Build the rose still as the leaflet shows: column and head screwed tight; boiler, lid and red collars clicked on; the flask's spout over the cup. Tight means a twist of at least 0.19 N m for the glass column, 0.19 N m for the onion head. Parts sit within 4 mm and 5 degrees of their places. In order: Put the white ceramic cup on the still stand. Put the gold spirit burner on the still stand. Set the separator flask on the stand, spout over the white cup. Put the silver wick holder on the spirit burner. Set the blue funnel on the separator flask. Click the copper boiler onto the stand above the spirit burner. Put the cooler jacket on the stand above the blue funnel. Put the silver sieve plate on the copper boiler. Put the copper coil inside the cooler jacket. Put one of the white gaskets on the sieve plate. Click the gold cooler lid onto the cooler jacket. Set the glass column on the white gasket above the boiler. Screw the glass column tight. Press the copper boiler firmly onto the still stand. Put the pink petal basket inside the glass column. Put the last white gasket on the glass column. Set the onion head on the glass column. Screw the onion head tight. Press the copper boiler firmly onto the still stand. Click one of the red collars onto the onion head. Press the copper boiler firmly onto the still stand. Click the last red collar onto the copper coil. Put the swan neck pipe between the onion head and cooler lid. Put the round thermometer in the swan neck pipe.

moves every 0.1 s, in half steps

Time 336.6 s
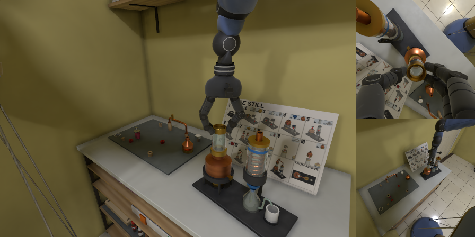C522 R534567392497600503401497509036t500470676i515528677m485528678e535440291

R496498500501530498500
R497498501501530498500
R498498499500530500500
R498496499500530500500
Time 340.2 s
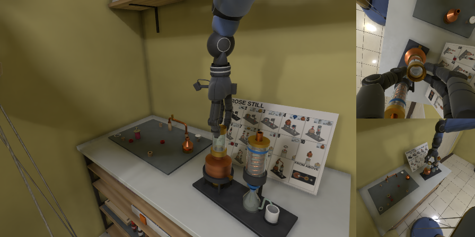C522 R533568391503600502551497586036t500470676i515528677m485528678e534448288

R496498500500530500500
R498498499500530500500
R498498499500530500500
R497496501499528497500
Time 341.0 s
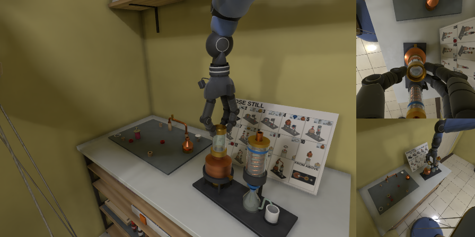C522 R533568391504600500583497556036t500470676i515528677m485528678e534449289

R497498501500528500500
R496498500500516500500
R496498500500506500500
hold
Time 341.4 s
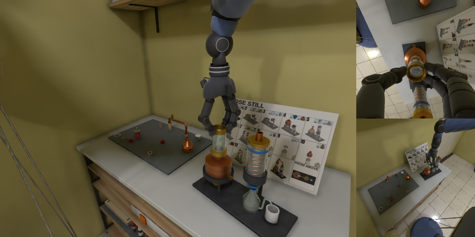C522 R532568392503600499588497547036t500470676i515528677m485528678e534450290

hold
R498498499t500515496i500489498m500488497
Rt500505499i500496499m500496499
Rt500499500i500501500m500501500
Rt500498500i500502500m500502500
Rt500497500i500503500m500503500
Rt500496500i500504500m500504500
Rt500490500i500511500m500511500
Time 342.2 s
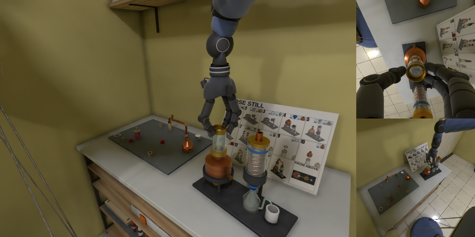C522 R533568391503600499588497547045t500465677i515533678m485532678e534450290

Rt500492500i500509500
Ri500506500
hold
hold
hold
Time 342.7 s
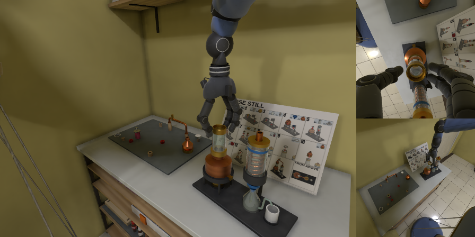C522 R532568391503600499588497547060t500458677i515540678m485541678e534450290

R496496500500484500500
R496496500498464499500
R497496501498440499500
R497498501497422501500e501494498
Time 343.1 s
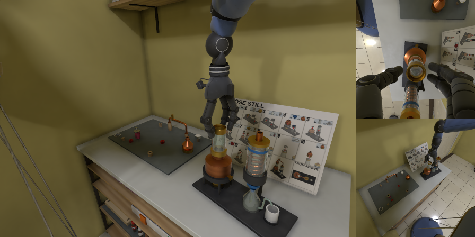C522 R532568391504600500568498573060t500458677i515540678m485541678e534450290

R498498499497412501500e501492498
R496498500498408499500e501492498
R496496500498404499500
R496496498497404501500
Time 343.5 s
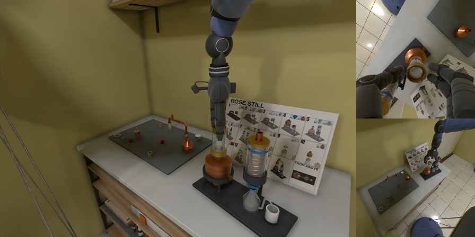C522 R532568391503600500506499600060t500458677i515540678m485541678e534448290

R498496499497404501500
R497496501496404500500e502494501
R497496501496404498500e502492505
R497496501498404499500e501492503
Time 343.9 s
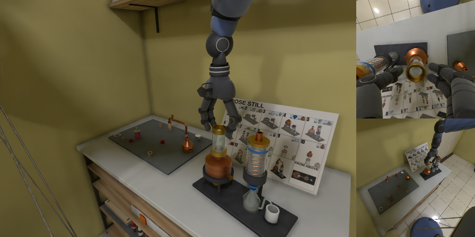C522 R533568391503600500439502579060t500458677i515540678m485541678e535447291

R496498498497404501500
R496496498497404501500
R496496500497404501500
R496496500498404499500e500494504
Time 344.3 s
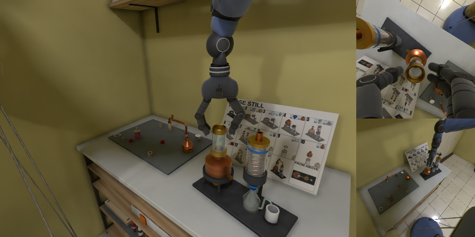C522 R533568391502600500402502520060t500458677i515540678m485541678e535446291

R497498501498404499500e501490503
R498498499497404501500
R498498499497404501500
R497496501498404499500
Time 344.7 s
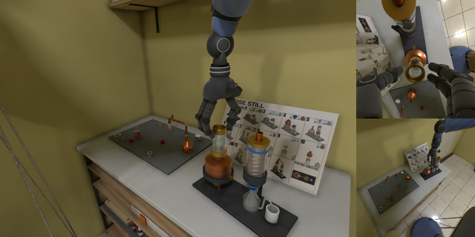C522 R533568392502600500413501450060t500458677i515540678m485541678e535444291

R496496500498404499500
R496496498498404499500e501492503
R496496498497404501500e502488505
R497496501497404501500
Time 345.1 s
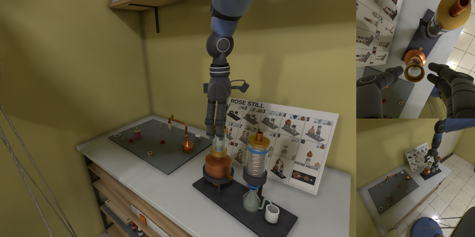C522 R533568392502600499467500405060t500458677i515540678m485541678e535443292

R496496503498404499500
R497498501498404499500
R497496501498404499500e501494503
R496496500497406501500e502490505
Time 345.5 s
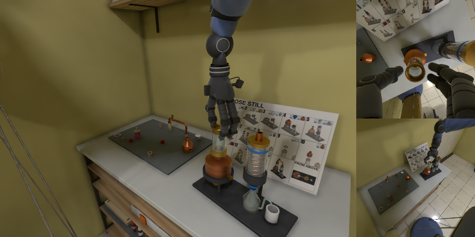C522 R533568392503600499537498407060t500458677i515540678m485541678e535442292

R496496498497404501500e501494503
R498496499498408499500e500494500
R498498499498414499500
R497496501497428501500
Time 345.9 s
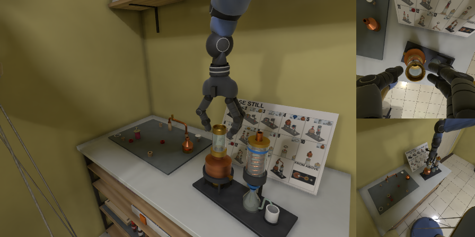C522 R533568392503600499586497450060t500458677i515540678m485541678e536440293

R495498502494448504500
R496496504495472502500
R496496503497490501500
hold
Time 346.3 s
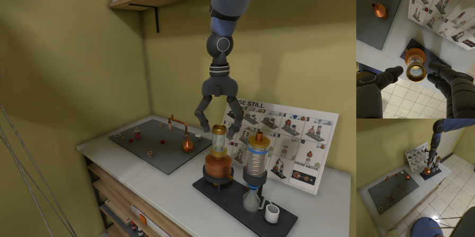C522 R532568392502600497594497467060t500458677i515540678m485541678e536440295

hold
Rt500503500i500498501m500497500
Ri500498500m500497499
R496498503t500502500i500499500m500498500
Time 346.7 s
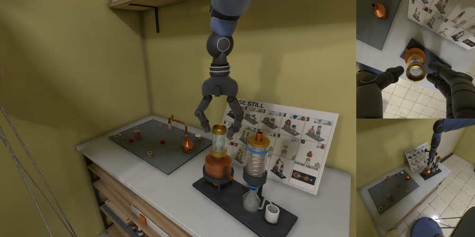C522 R532568392502600497594497466056t500460677i515539678m485539678e536440295

Rt500505499i500497499m500496499
Rt500511498i500491499m500491499
Rt500501500i500499500m500499500
Rt500505500i500495500m500496500
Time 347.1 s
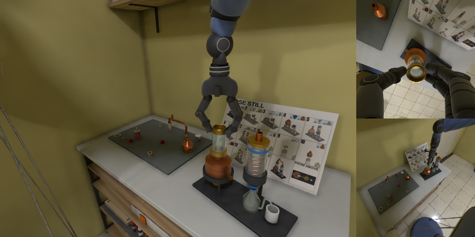C522 R532568392502600497594497466046t500466676i515534677m485534677e536440296

Rt500498501i500497501m500497501
hold
Ri500496500m500496500
Ri500495500m500495500
Rt500499500i500495500m500499500
Rt500507499i500496499m500495499
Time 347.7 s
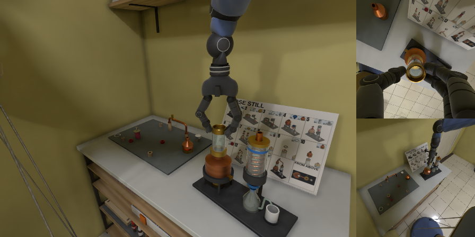C522 R532568392502600497594497466042t500465676i515529678m485529678e536440296

Rt500514496i500491497m500491497
Rt500520494i500486495m500485495
hold
Rt500518495i500484496m500484496
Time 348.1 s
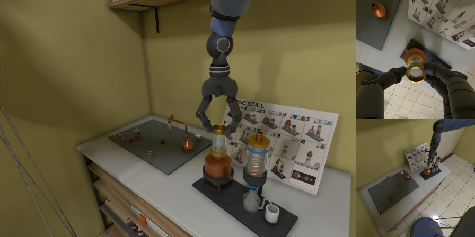C522 R532568392502600497594497466037t500469676i515528678m485528678e536440296

Ri500485496
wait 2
R496496500500504500500
R496498500500516500500
R497498501500526500500
R497498501500530500500
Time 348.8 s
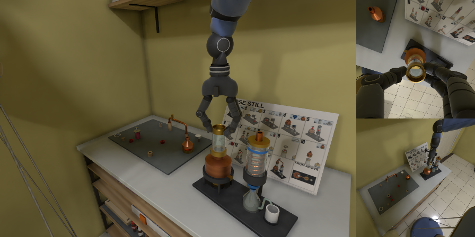C522 R532568392501600496590497457037t500469676i515528678m485528678e536440296

R497500501501530498500
R497500501501530498500
R496498500500530500500
R496498500500530500500
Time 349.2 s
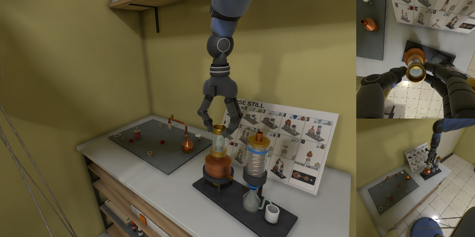C522 R532568392501600496578497438037t500469676i515528678m485528678e536441296

R497500501500530500500
R497500501500530500500
R497498501500530500500
R497498501500530500500
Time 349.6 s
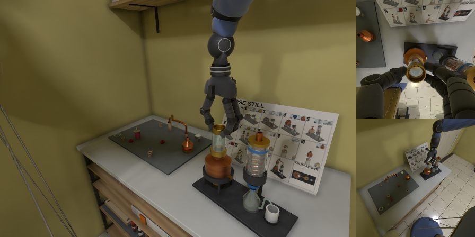C522 R533568393500600496563497422037t500469676i515528678m485528678e536442296

R497498501500530500500
R496498500500530500500
R496500500500530500500
R497498501500530500500
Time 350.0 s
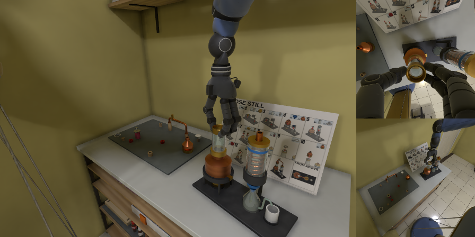C522 R533568393499600496544497410037t500469676i515528678m485528678e536443295

R497498501501530498500
R497498501501528498500
R497498501500528500500
R497498501500530500500
